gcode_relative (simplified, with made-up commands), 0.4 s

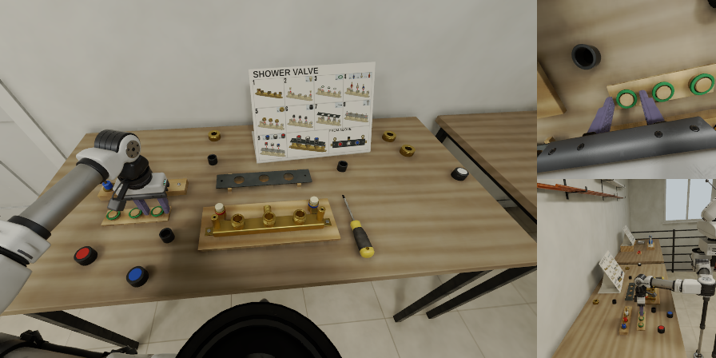R 661 266 29, 0 0 -100, 0 100 0, 44. Base. Head -6 47. Camera 249 -8 561, 68 -7 -73, -10 -100 0

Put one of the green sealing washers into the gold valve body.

G91 G1 X0.0 Y-0.4 Z0.0 A0.0 B0.0 C0.0 S29.4
